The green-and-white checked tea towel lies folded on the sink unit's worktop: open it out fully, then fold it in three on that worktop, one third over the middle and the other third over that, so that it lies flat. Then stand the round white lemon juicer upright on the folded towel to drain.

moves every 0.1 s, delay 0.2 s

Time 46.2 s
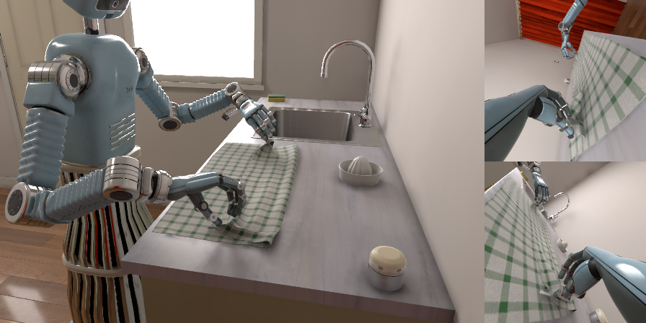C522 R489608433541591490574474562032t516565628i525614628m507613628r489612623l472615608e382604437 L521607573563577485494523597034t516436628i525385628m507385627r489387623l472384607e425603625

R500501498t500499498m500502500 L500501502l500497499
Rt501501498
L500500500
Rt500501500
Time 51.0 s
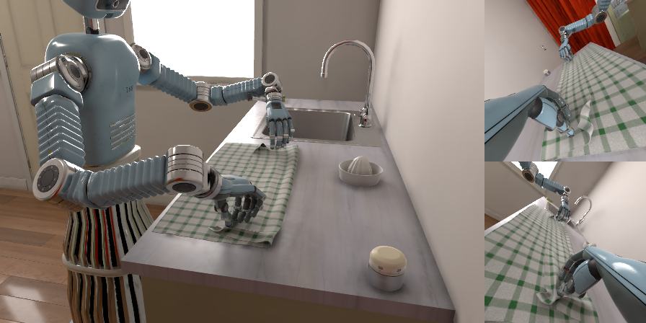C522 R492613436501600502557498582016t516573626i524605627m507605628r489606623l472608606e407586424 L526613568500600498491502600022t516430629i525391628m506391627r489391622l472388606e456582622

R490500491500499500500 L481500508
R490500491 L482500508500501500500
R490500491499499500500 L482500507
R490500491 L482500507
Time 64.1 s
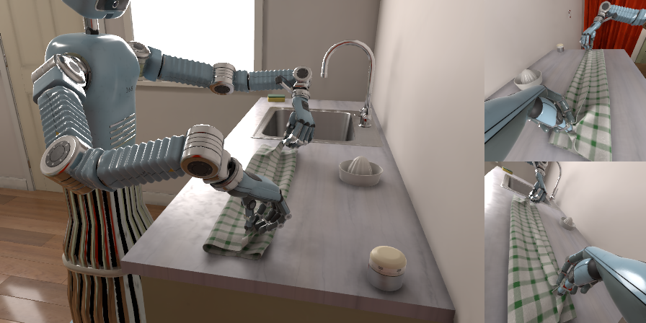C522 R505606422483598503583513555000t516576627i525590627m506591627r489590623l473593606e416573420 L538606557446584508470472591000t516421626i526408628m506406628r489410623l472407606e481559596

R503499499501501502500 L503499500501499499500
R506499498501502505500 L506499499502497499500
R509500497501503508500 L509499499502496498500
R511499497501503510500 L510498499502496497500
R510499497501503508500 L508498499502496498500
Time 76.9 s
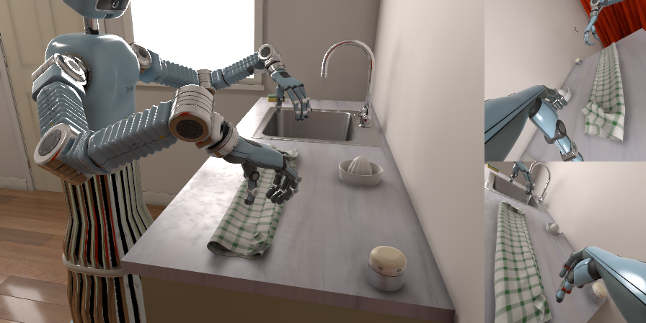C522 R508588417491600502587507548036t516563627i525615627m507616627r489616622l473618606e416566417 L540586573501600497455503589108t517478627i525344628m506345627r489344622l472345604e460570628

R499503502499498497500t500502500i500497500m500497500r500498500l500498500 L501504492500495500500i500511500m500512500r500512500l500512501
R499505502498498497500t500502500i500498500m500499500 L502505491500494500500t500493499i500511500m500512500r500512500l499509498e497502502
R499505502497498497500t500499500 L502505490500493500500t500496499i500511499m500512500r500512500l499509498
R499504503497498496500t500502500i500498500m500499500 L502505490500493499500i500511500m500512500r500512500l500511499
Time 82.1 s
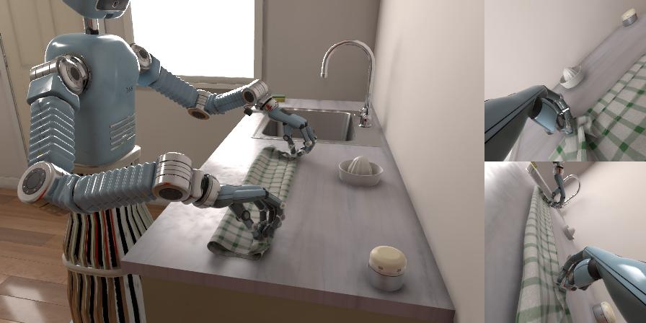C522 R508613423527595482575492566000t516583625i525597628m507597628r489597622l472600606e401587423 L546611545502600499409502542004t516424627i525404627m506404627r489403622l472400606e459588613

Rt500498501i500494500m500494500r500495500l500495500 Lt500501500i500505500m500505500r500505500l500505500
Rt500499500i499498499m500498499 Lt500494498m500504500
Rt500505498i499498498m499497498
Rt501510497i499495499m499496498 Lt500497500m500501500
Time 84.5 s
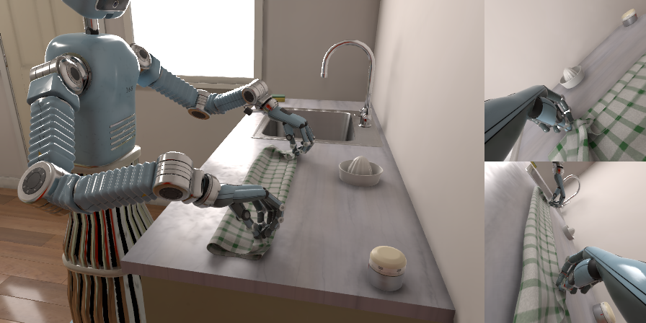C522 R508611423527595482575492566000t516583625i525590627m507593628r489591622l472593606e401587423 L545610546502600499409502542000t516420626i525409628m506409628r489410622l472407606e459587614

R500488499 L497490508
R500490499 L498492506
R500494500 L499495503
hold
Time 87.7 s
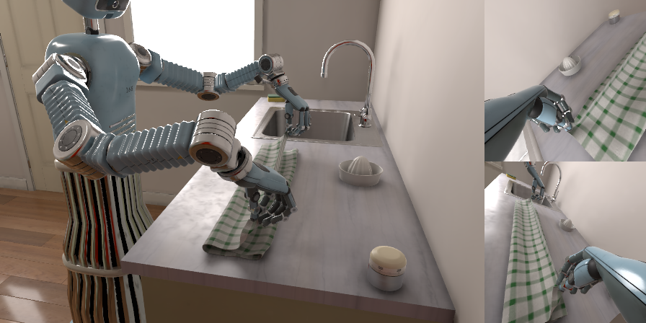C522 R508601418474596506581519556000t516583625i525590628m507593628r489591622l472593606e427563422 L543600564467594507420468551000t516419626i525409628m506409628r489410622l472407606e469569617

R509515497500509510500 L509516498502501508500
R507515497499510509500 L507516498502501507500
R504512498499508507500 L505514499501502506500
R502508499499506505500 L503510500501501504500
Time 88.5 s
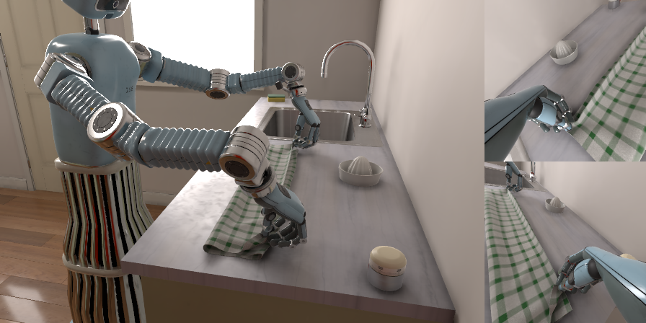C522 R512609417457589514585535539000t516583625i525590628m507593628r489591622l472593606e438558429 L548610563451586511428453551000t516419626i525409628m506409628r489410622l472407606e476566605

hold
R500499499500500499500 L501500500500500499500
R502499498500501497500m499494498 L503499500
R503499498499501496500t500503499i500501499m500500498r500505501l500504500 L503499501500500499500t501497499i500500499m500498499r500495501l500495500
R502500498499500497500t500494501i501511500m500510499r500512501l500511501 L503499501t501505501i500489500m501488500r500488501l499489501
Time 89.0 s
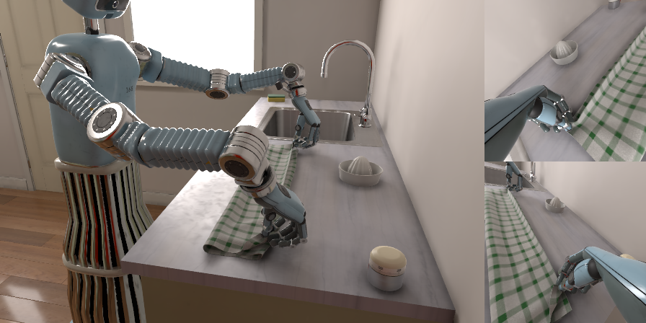C522 R513609416458590514586534539000t516583625i525590628m507593629r489591622l472593606e437559428 L549610563452587511428453551000t516419626i525409628m506409628r489410622l472407606e477566604

R502499499499500497500t500486501i501517500m500514499r500514500l500519500 L503500501500500499500t500512501i500482500m500486500r500482500l500484501
R503499499499500496500t500486501i501515500m499515499r500512500 L504500500t500512500i500483499m500484499r500485499
R502500499499500496500i499510500m500509500r500510499l501509499 L503500500500500498500t500507500i500491499l501490499
R502498499500500497500t500497500 L503498500m500495500
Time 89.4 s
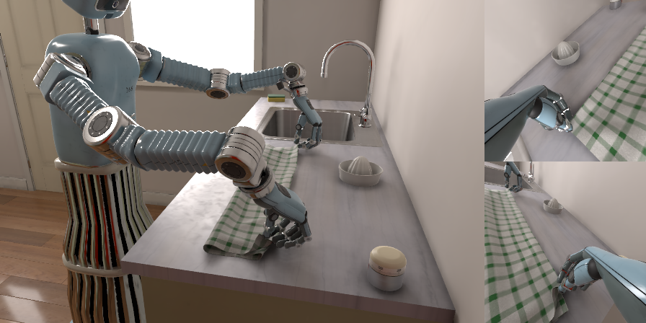C522 R514609416463592512587530538015t516573626i526604628m507605628r489603623l472608607e435561427 L550610563453587511427454551013t516426627i525395628m507397628r489395623l472393607e477565603

R502492498499500496500 L503491501499500496500t500502500m500499500r500499500
R502485497498500493500 L502484502498501493500
R498479495498500491500 L500479506497502490500
R495476494498500490500 L498476508496503488500t500499498
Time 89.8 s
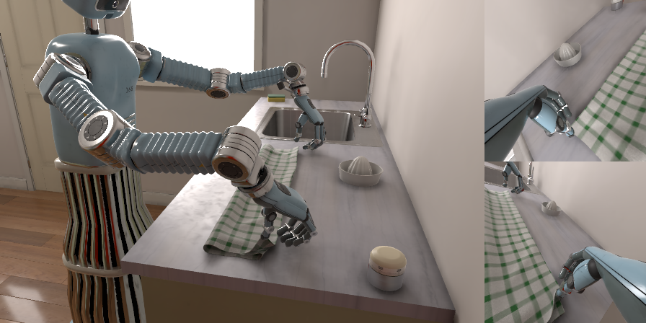C522 R516607415469595511589525538026t516568628i525610628m507611628r489611622l473613606e432562425 L552607563457590510425459552027t516433628i525390627m506389627r489389622l472386606e476565606

R493478494497500489500 L496478509495505488500
R491481493497499490500e475504487 L495481510494507488500
R490483493498499491500 L494483511494507487500
R490484494498500491500 L494484511495507488500
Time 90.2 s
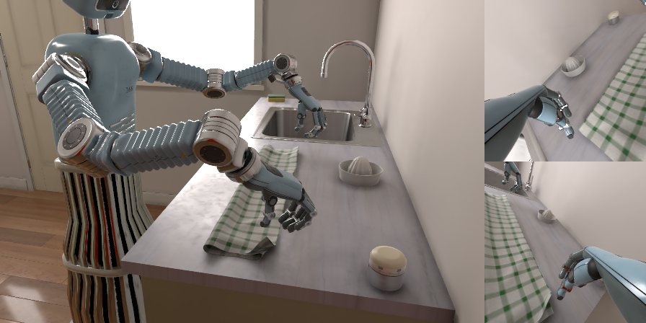C522 R514597412485599506592512537026t516568626i525610628m507611628r489611622l473613606e421565419 L552598567475597506423476559026t516432626i525390627m506390627r489389622l472386606e470568616

R492487495498500493500 L495487509496506491500
R495491496499500495500 L496490507497504493500
R498496497
L499499501
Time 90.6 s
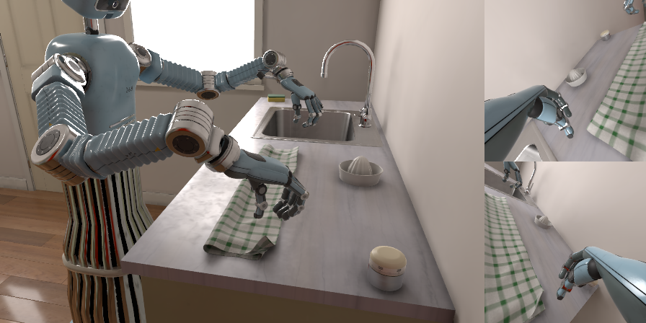C522 R511591409497600503593502537026t516568626i525610628m507611628r489611622l473613606e413566416 L551591571493600501426494567026t516432626i525390627m506390627r489389622l472386606e463571623

R499500500500500500500
hold
hold
hold
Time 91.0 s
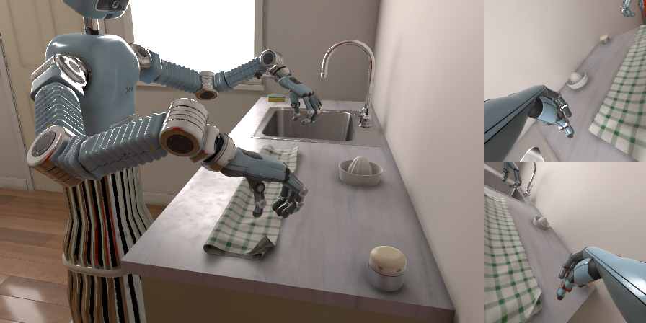C522 R511590408498600502593501537026t516568626i525610628m507611628r489611622l473613606e413567416 L550591571494600500427496568026t516432626i525390627m506390627r489389622l472386606e463571624

Lt500507501i500491502m500497501r500499500
Lt500524502i500475501m500482502r500490502l500496501
Lt500540499i500458499m500468501r500471501l500480503
Lt500547494i499455491m500455494r500461498l499461496
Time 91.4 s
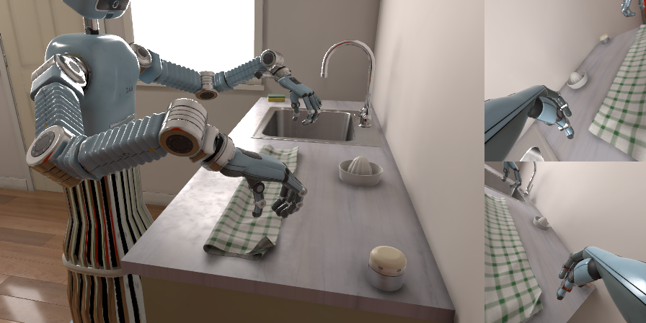C522 R511590408498600502593501537026t516568626i525610628m507611628r489611622l473613606e413567416 L550591571494600500427495568043t516440627i525379629m506384629r489386623l472385607e463571624

Lt501533493i499469490m500460489r500453489l499459488
Lt500521493i500483491m500474490l500472484
Li500493496m500488494r500483492
Ll500494493
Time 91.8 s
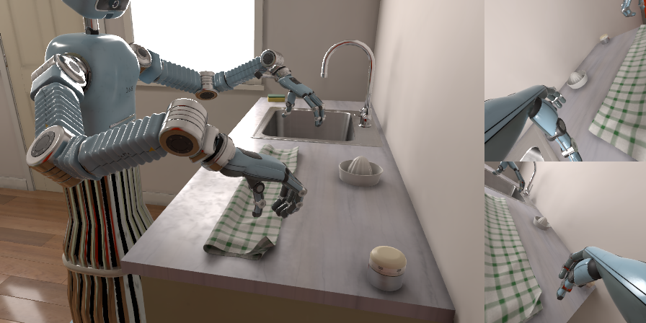C522 R511590408498600503593501537026t516568626i525610628m507611628r489611622l473613606e413567416 L550591571494600500427495568108t516486621i525333619m507334620r489334616l471339597e463571624

R500501501 L500499499l500497497
R502507507 L504497494499499499500
R503514515499500499500 L507495487499499498500
R504521521499500498500 L510493481499498497500
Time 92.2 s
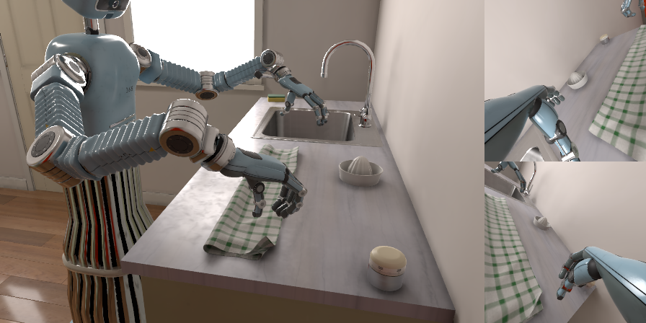C522 R511592410498600503593501537026t516568626i525610628m507611628r489611622l473613606e413568417 L551590570495600499426496567108t516491619i525330618m507330618r489329613l471333591e464571623

R505526524499500498500 L512491477499498496500
R504526520499500498500 L513491476500498496500l500500499
R503525514 L514491476499497495500
R502523504 L513491475499497495500
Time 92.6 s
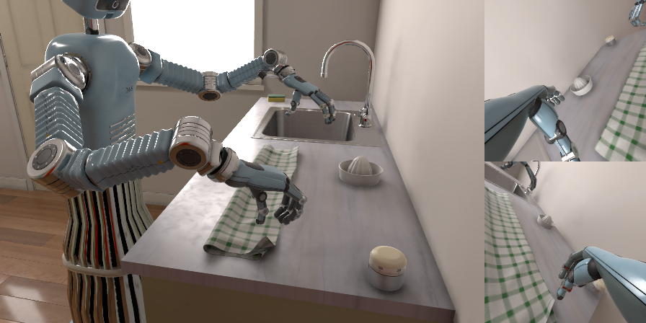C522 R514602419501600501593499537026t516568626i525610628m507611628r489611622l473613606e410576419 L557587560499600499424500565108t516491619i525330618m507330618r489329613l472334592e468570617

R502519497 L513492474499498496500
R503511491 L513495474499498496500
R504504487 L513497474499498496500
R505501486 L512499474499498496500
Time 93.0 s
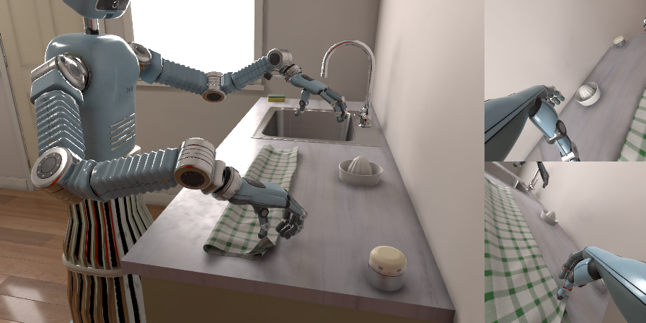C522 R515611418501600501593499537026t516568626i525610628m507611628r489611622l473613606e411579421 L563584549505600497422506562108t516491619i525330618m507330618r489329613l473336595e473570609

R505502486 L512500474499498497500
R503503488 L512502473499498497500
R502500491 L512503473499498497500
R501488494 L511505474499498497500
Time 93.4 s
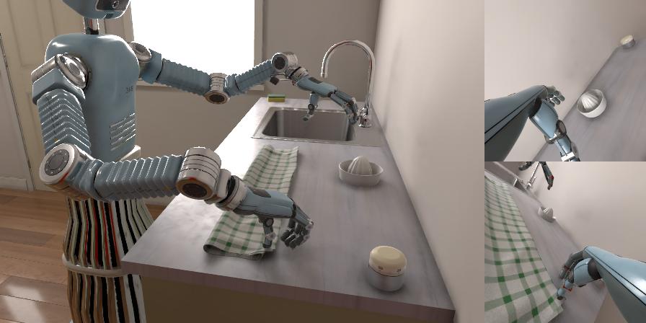C522 R517612412501600501593499537026t516568626i525610628m507611628r489611622l473613606e415577422 L569584537510599496420510560108t516491619i525330618m507330618r489329613l473336595e477569599

R500475497 L511505474499498497500
R497469498 L511506474499498497500
R492469498500499499500 L511506474499498497500
R479470497500498499500 L511505474500499497500
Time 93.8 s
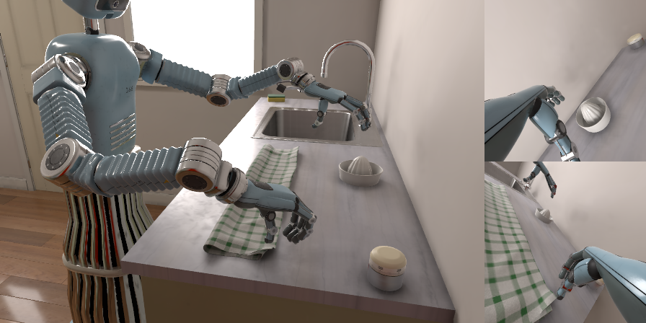C522 R517603410501600501593499537026t516568626i525610628m507611628r489611622l473613606e416573420 L575586525513599495419514557108t516491619i525330618m507330618r489329613l473336595e480569589

R465472496500498500500 L511505474500499497500
R460472495501498500500 L511505473499498497500
R459472495501497500500 L510505474499498497500
R460473496501497500500 L509505480499499497500
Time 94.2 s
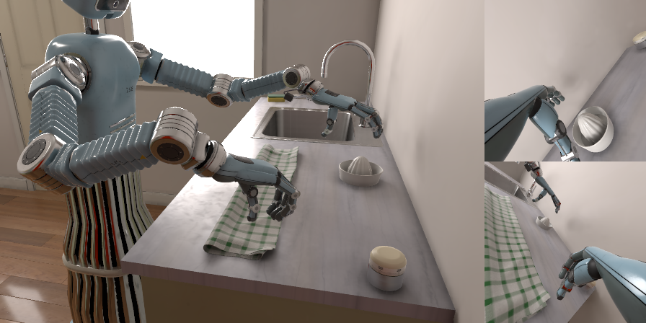C522 R504590409503600500592497539026t516568626i525610628m507611628r489611622l473613606e404569414 L580589512517598495418517555108t516491619i525330618m507330618r489329613l473336595e482566577

R460473496 L506504487499499498500
R459472496501498501500 L503501494
R460473496501497501500 L501500499
R468479496
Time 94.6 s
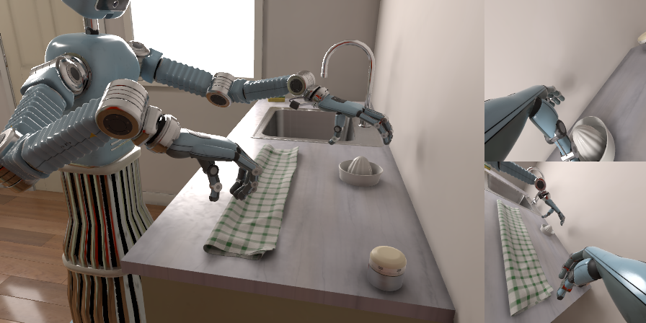C522 R486578407503600501591497542026t516568626i525610628m507611628r489611622l473613606e390565410 L583590506519598494418519554108t516491619i525330618m507330618r489329613l473336595e482564570

R478485497501498501500
R489492499
R496498500
hold
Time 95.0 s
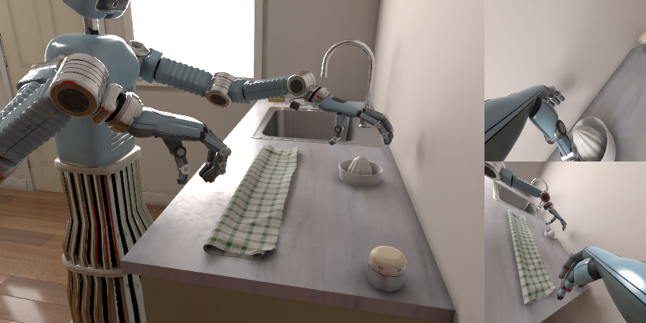C522 R476571405503600502589496545026t516568626i525610628m507611628r489611622l473613606e383562409 L583590506519598494418519554108t516491619i525330618m507330618r489329613l473336595e482564570

R500500500500500500500
L500501500500499500500
L501507500501497502500
L503515500501494505500
L506522498500491507500
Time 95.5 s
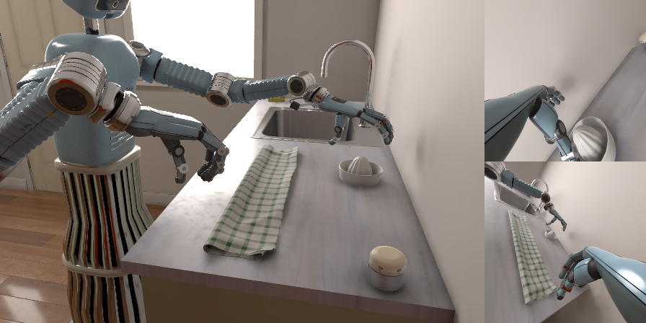C522 R476571405503600502589497545026t516568626i525610628m507611628r489611622l473613606e383562409 L583591506519598495417519553108t516491619i525330618m507330618r489329613l473336595e482564569

L506527498501490508500
L504525499501492507500
L501521501501495504500
L499518502
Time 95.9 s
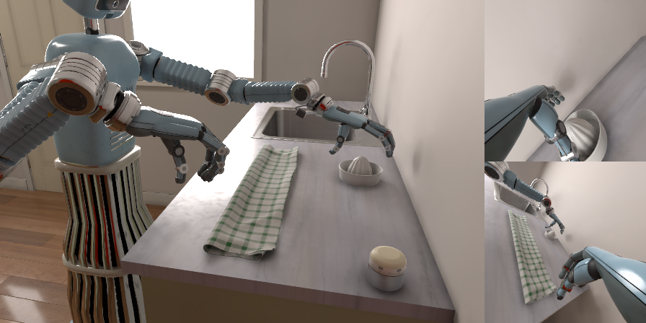C522 R476571405503600502589497545026t516568626i525610628m507611628r489611622l473613606e383562409 L585602505508600497410508542108t516491619i525330618m507330618r489329613l473336595e482558557

L498516502500499500500
L497513501
L498509500t500496502i500506504m500506504r500506504l499506506
L499505501t500490506i500512508m500512508r500512508l500510510
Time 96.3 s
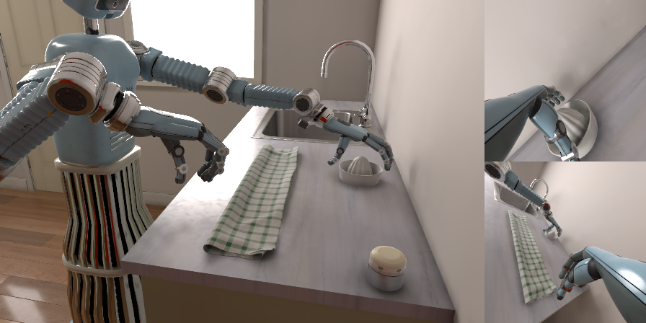C522 R476571405503600502589497545026t516568626i525610628m507611628r489611622l473613606e383562409 L584610506505600498408506539108t516491619i525330618m507330618r489329613l473336595e481559556

L499502501t500489507i500512508m500512508r500512508l500509509
R499499501 Li500501500m500502501r500505504l500508503
L500503501t500499500i500503501l499494495
Lt499500498i499509503m500505500r500503501
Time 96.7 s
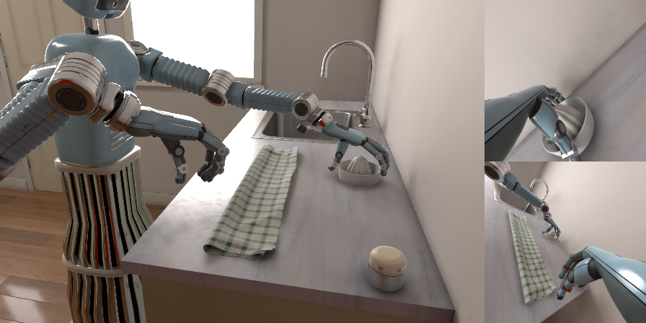C522 R476571405503600502589497545026t516568626i525610628m507611628r489611622l473613606e383562409 L584611505506600498408506539108t517479626i525336623m506337624r489341621l473348606e480560556

Lt499495500i499512506m500507502
L499503501i499510505
L499504501t500488504i499512506m500507503r500503501l500502502
Li499512505
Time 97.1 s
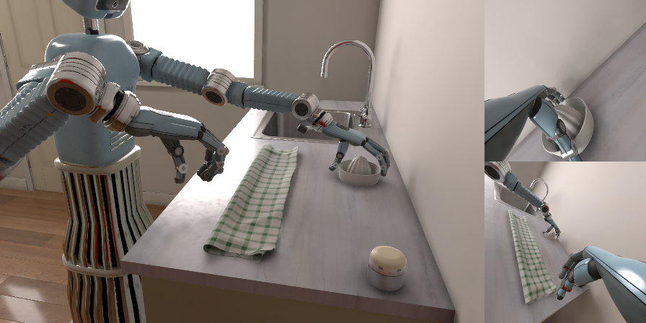C522 R475571405503600502589497545026t516568626i525610628m507611628r489611622l473613606e383562409 L584612505506600498408506539108t516483624i525337623m506337623r489341621l472341600e480559555

L500505501
hold
hold
hold
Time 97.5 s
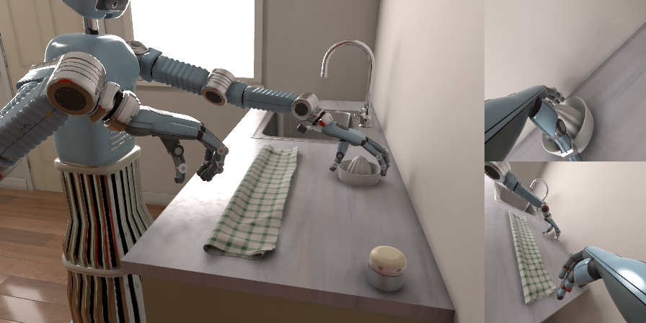C522 R475571406503600502589496545026t516568626i525610628m507611628r489611622l473613606e383562409 L584612505506600498408506539108t516481625i525337623m506337623r488341621l472343602e480559554

L498500502
L497494502
L496487502
L495480502t499492502i499512505m501508502r501504502
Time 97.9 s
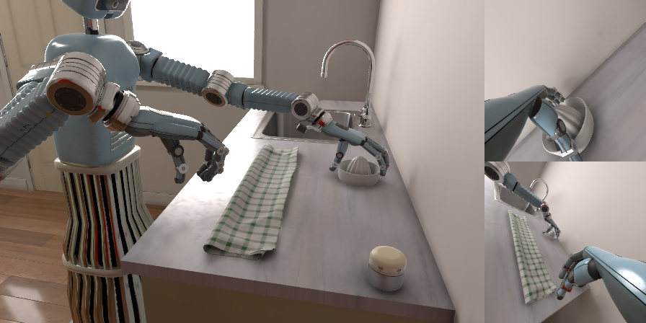C522 R476571405503600502589497545026t516568626i525610628m507611628r489611622l473613606e383563409 L583611506505600498408506539108t516480625i525337623m506337623r488342621l472344602e481562558

L495482501
L496488501t499491502i499513505m501508502
L498495501t501488502i500514503m500512503r500502501l501505504
Lt501483501i500513503m500513503l501510504
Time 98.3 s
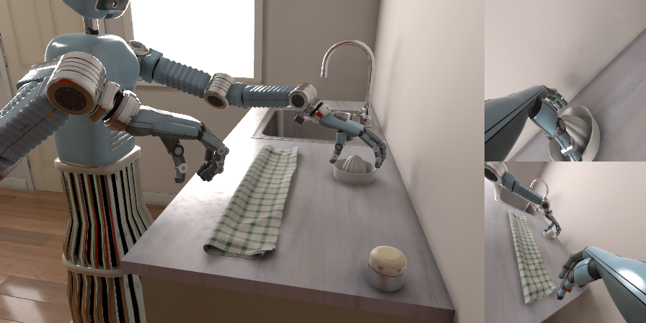C522 R476571405503600502589497545026t516568626i525610628m507611628r489611622l473613606e383562409 L581604506506600498408506539108t515473627i524349628m507345625r489345623l472344602e481564563

Lt500499500i501503499m500507501r499509499l500505503
Lt500503499i501499498m500504500r499510499l500504500
Lt500503501m500500499r500508499l500502499
Lt500503499m500502500r500501500l500501499
